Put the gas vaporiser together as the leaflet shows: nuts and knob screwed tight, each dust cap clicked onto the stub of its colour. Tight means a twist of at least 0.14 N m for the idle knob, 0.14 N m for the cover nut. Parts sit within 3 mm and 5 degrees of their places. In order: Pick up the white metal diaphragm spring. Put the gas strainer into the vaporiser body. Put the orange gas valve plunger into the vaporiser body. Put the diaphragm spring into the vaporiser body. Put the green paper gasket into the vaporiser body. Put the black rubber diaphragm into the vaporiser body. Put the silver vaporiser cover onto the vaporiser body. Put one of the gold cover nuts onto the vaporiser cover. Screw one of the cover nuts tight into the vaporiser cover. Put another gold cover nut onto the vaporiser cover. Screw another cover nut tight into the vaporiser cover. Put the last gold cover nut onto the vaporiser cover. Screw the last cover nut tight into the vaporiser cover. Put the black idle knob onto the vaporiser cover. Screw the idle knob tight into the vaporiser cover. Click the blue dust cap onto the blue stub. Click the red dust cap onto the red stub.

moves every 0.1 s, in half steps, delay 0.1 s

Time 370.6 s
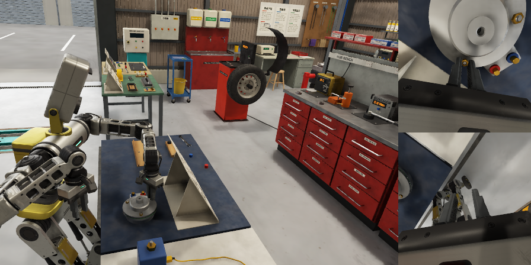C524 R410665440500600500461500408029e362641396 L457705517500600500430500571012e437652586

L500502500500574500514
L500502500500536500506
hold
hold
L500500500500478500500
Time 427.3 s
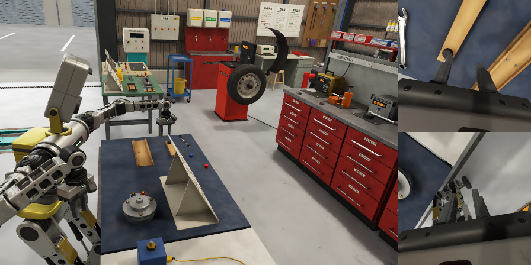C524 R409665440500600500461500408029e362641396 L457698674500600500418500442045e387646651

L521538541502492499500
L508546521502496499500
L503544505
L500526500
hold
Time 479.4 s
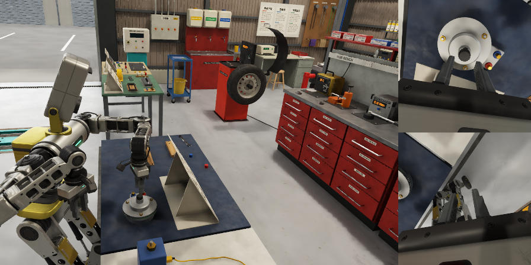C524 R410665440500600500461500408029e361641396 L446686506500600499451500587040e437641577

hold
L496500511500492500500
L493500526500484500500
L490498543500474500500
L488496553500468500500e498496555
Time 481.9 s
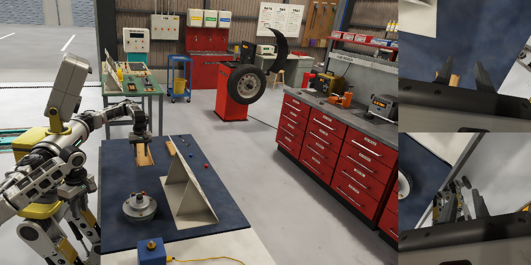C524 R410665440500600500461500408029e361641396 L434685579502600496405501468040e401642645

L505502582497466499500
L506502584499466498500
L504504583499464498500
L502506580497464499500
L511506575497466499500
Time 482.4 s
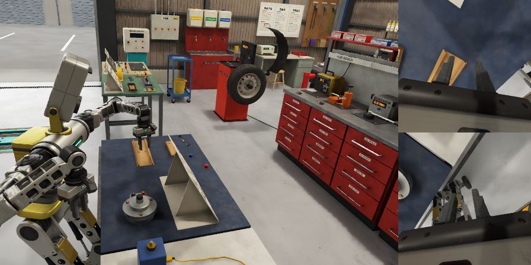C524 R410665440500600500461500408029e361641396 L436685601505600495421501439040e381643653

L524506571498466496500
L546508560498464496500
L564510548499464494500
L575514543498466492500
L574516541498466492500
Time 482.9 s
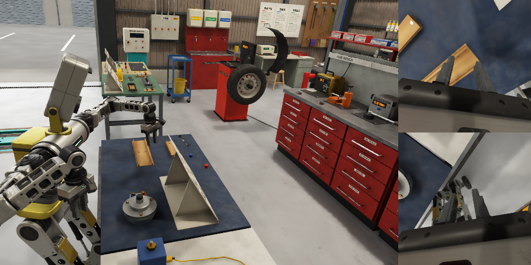C524 R410665440500600500461500408029e361641396 L445687619510599495445501416040e376644654

L574514541498466492500
L578514539500464491500
L580514543498464492500e543500487
L581516545498466492500e545500487
L578514544499466489500e547502483
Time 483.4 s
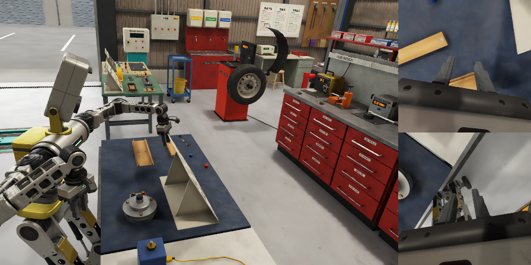C524 R410665440500600500461500408029e361640396 L465691630518598497475502403040e386645652

L574514541499466489500
L577512542497464490500
L581516540498466492500
L575530534499474494500
L565546528500484496500
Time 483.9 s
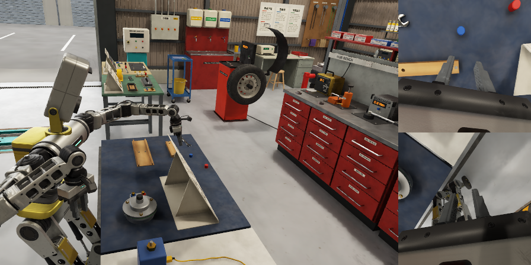C524 R410665440500600500461500408029e361641396 L486695642525597502507500400040e400646646

L550546520
L534536510501498497500
L519520502
hold
L502500499
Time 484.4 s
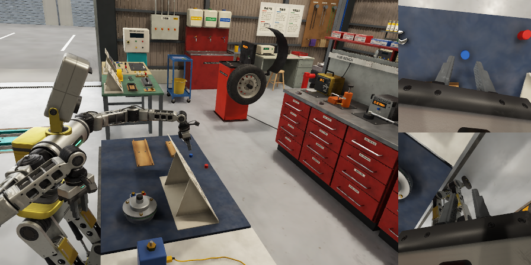C524 R410665440500600500461500408029e361641396 L497705647527596504515500401040e411650638

hold
hold
L502504499
L504508500
L504512500
L504512500
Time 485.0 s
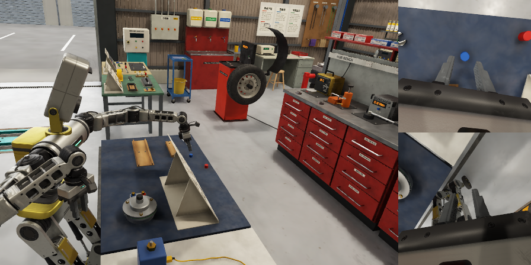C524 R410665440500600500461500408029e361641396 L498706647527596504515500401040e411651637

L504510498
L502510499
L503512501
L504512500
L504510498
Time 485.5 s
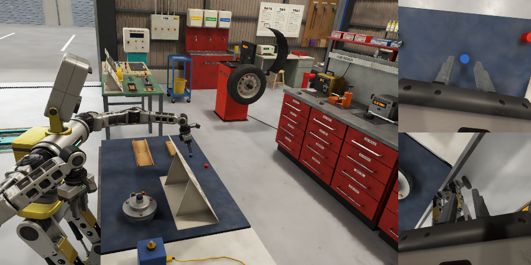C524 R410665440500600500461500408029e361641396 L499710647527596504515500401040e412652636

L504510500500500500494
L503510501
L502512499
L502512499
L500512500
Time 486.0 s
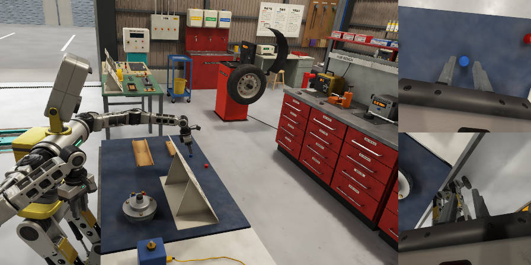C524 R410665440500600500461500408029e361641396 L500712647527596504514500401034e413653635

L500510500
L500510500
L502512499
L502512499
L502512499
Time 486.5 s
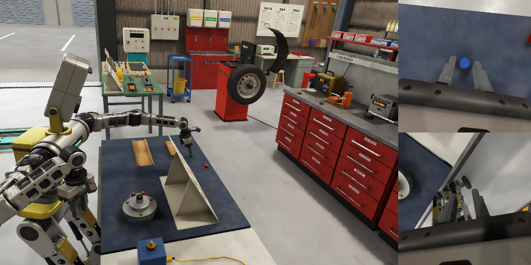C524 R410665440500600500461500408029e361641396 L500716647527596504514500401034e414655634

L500510500
L500508500
hold
hold
L500500500500500500496
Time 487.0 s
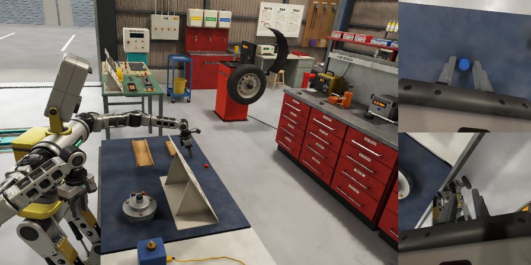C524 R410665440500600500461500408029e361641396 L500717647527596504514500401034e414656634

L500502500
L500504500500500500471
L500504500
hold
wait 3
L498484501
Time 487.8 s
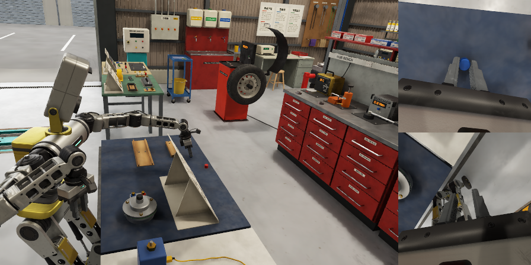C524 R410665440500600500461500408029e361641396 L500718647527596504514500401021e414656633

L496462502e496476511
L494438501
L487428496500502500500
L469442482500508500500
L447462466500514500500
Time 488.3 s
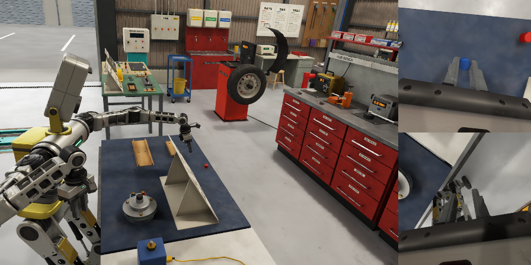C524 R410665440500600500461500408029e361641396 L499706646527596504514500401021e412650637

L430476459500518500500
L422482456498520501500
L419486455499522503500
L419488454499520503500
L419486454498520501500
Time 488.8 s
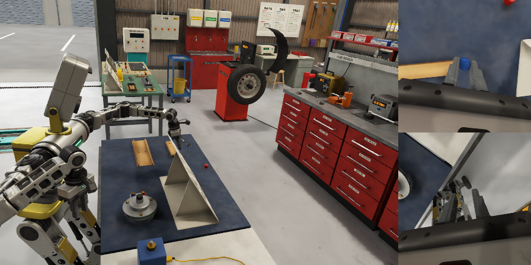C524 R410665440500600500461500408029e361641396 L481699636528596500498501400021e394647649

L419486454498520501500
L419486454498520501500
L419488454499520503500
L423488449499520503500
L431488443498522501500
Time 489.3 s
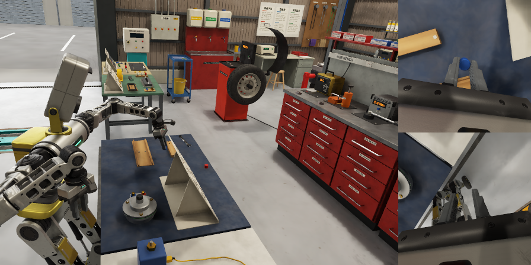C524 R410665440500600500461500408029e361641396 L459695624527596495480501402021e377645654

L450492431498526501500
L468498418498530501500
L478502411501532502500
L481504409500534500500
L480500407500534500500
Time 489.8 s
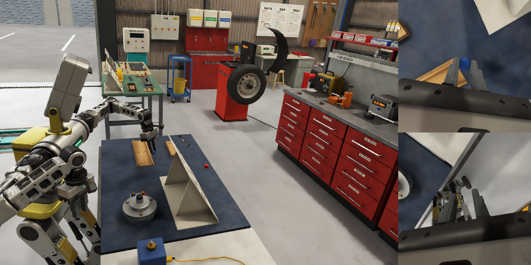C524 R410665440500600500461500408029e361641396 L446694604525596489456501410021e375644655

L480498407498532501500e556502487
L481498409498532501500e559498484
L482502411500532500500
L483502412500532500500
L483500412498532501500
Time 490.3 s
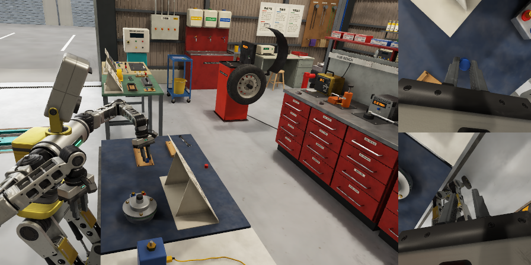C524 R409665440500600500461500408029e361641396 L441694580520596482431501427021e391646650

L486502409498532501500
L487504408500530500500
L486502411500526500500
L483500412499522498500e569502441
L484500410497520499500e567496433
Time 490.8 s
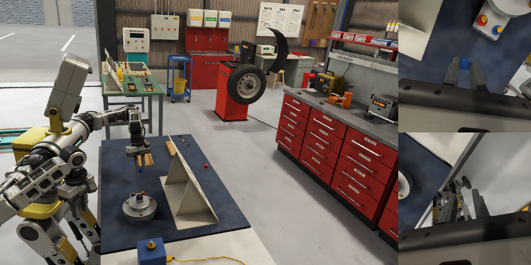C524 R410665440500600500461500408029e361641396 L437694556514596477414500449021e411648638

L486502406498522501500e566502422
L489506411500522500500e559506421
L490512422500520500500
L493522450
L499526476
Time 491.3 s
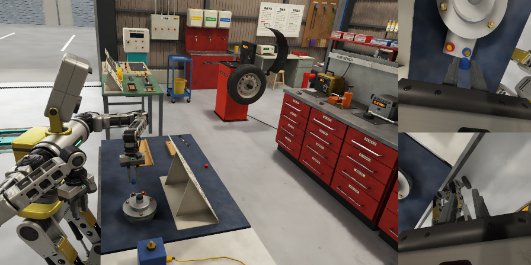C524 R410665440500600500461500408029e362641396 L433696532509596475406500467021e427649618

L502520495
hold
hold
hold
L500504500
L500508500
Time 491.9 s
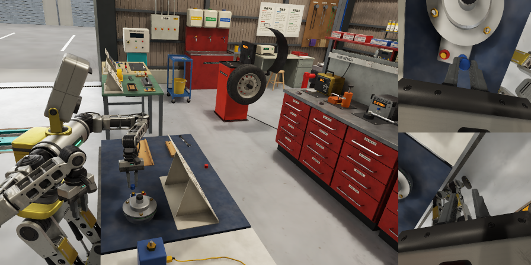C524 R410665440500600500461500408029e362641396 L433699529509596474405500468021e429651615

L501512502
L501516502
L502518499
L502516499
L500512500500502500500
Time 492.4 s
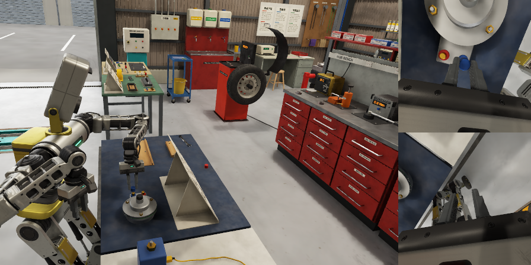C524 R410665440500600500461500408029e362641396 L434703529509596474405500468021e428653616

L499508498
L499504498
hold
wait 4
L501502502
L501504502
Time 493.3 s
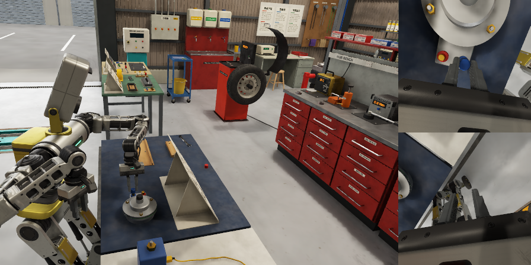C524 R410665440500600500461500408029e362641396 L434705529508596474405500469021e428654615

hold
L500504500
L500506500
L500506500
L498504501
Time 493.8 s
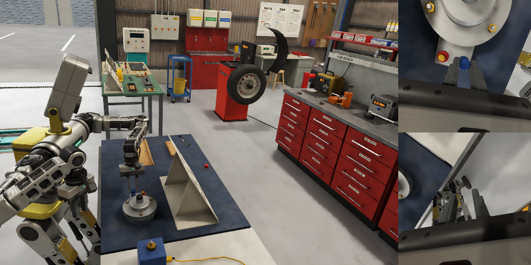C524 R410665440500600500461500408029e362641396 L434706529509596474405500469021e428655616

L498506501
L498508501
L500500500500500500500
hold
hold
hold
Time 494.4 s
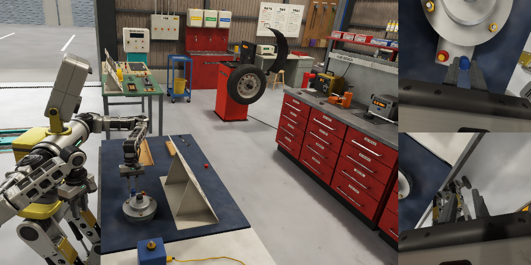C524 R410665440500600500461500408029e362641396 L434706529509596474405500469021e428655616

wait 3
L498502501
L498506501
L500508500
L500508500
L500508500
L500508500
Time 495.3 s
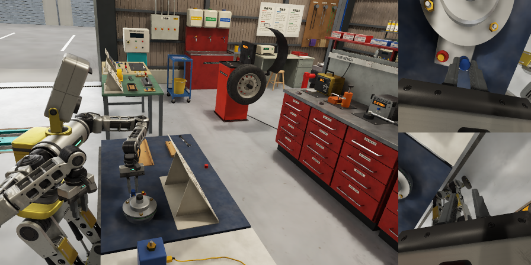C524 R410665440500600500461500408029e362641396 L434707529509596474405500469021e428655616

L500508500
L500506500
L500506500
L500508500
hold
hold
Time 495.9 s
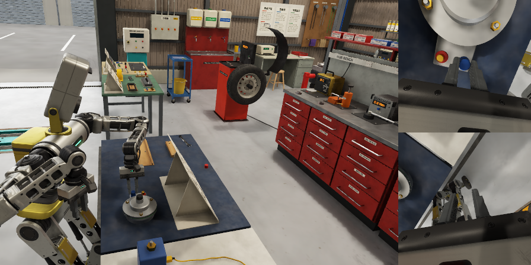C524 R409665440500600500461500408029e362641396 L434709529509596474405501469021e427656616

hold
L500506500
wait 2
L499506498
L497506499
hold
L496506502
L497506504
L499506503
L501508502
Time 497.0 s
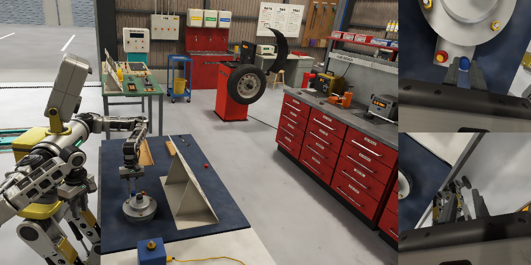C524 R410665440500600500461500408029e362641396 L433709529509596473405501469021e427657616

hold
L504506503
L503506501
L504508498
hold
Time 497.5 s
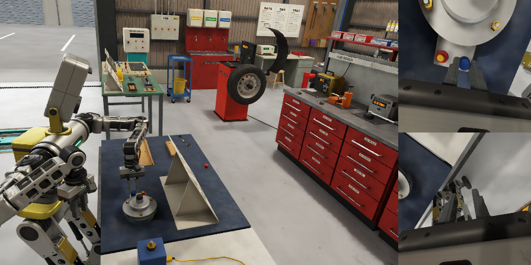C524 R409665440500600500461500408029e362641396 L434709529509596474405500469021e427657616

L503506496
L500506496
hold
L499506494
L496506493
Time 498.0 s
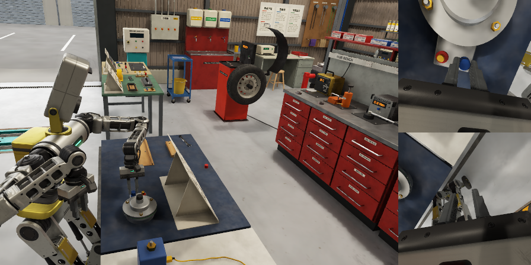C524 R409665440500600500461500408029e362641396 L434709529509596474405501469021e428656616

L496506496
hold
L493506495
L492506497
hold
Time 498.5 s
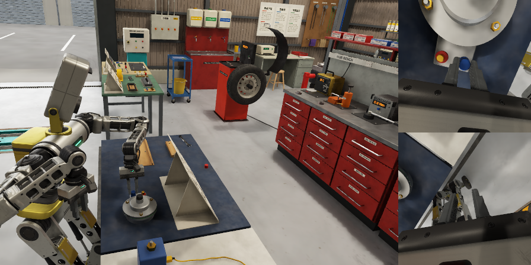C524 R410665440500600500461500408029e362641396 L434709529510596474405501468021e428656615

L491506500
L492506502
L494506501
L495508503
L496508504
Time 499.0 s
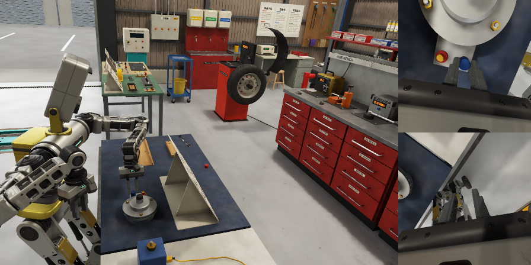C524 R410665440500600500461500408029e361641396 L433709529510596474405501469021e427657616

hold
L499508503
L500508504
L502508504
L503508501
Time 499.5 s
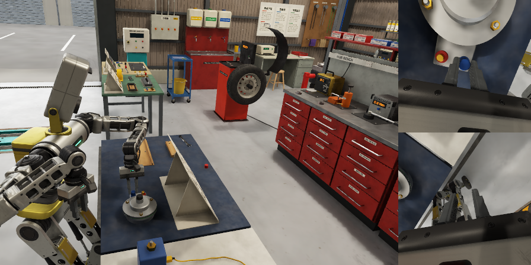C524 R409665440500600500461500408029e361641396 L433709529509596473405501469021e427657617

hold
L504506500
L505506497
L503508496
L502506495
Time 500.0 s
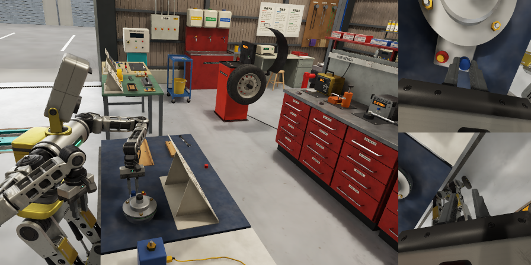C524 R409665440500600500461500408029e362641396 L434709529509596474405500469021e427657616

L500506496
L499506494
hold
L496506493
L496506496
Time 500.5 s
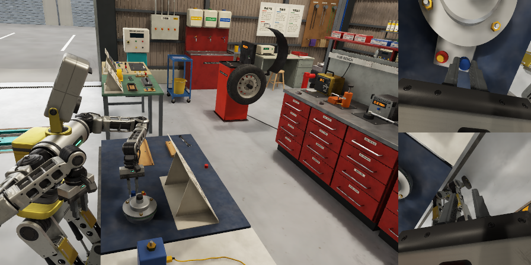C524 R409665440500600500461500408029e362641396 L434709529509596475405501469021e428657615

hold
L494506496
L495506498
hold
L496506497
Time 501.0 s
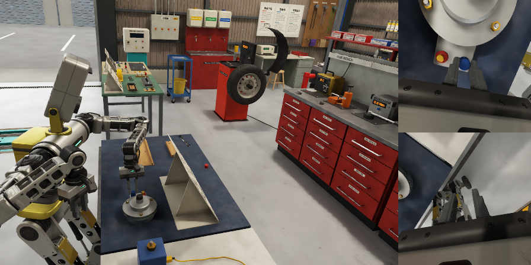C524 R410665440500600500461500408029e362641396 L434709529510596474405501468021e428657616

hold
L495508498
L497508499499504503500
hold
L496506497501498502500
L497506499500494500500
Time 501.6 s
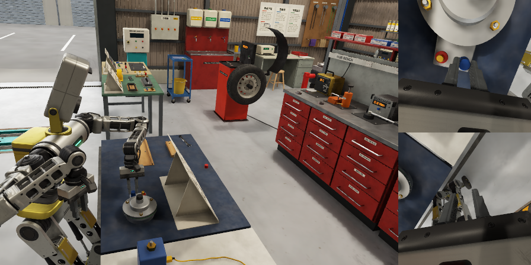C524 R409665440500600500461500408029e362641396 L433709529509596473405500470021e427657616

L497508499
L497508499501502502500
L496506497501506502500
hold
L497508499501500502500
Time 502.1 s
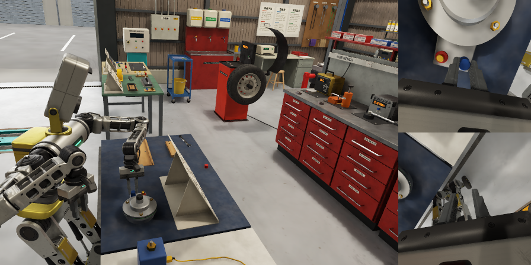C524 R410665440500600500461500408029e362641396 L433709529509596474405501470021e427657616

L497508499501494502500
L497506499
L497506499499500503500
L496508500499506503500
L496508500500506500500
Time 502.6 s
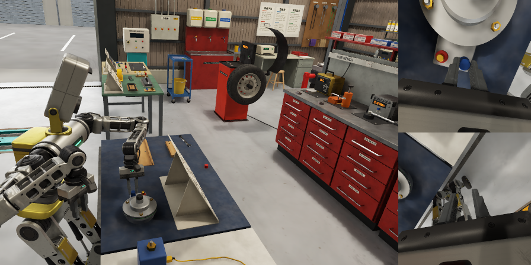C524 R410665440500600500461500408029e362641396 L433709529509596474405500468021e427657616

L498506501
L498506501501496502500
L498508501501492502500
L498508501501496502500
L501508502501504502500
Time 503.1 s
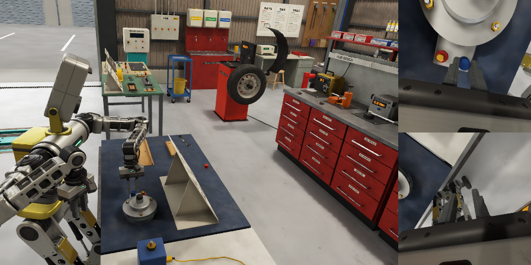C524 R409665440500600500461500408029e362641396 L433709529510596474406501467021e427657616

L500508500501508502500
hold
L502506499501496502500
L502508499501492502500
L499508498
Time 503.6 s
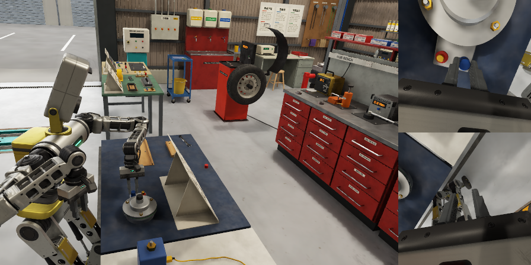C524 R409665440500600500461500408029e362641396 L434709529509596474405500468021e427657616

L499506498500502500500
L498506496500508500500
L496506497
L496508500500500500500
L496506500500494500500
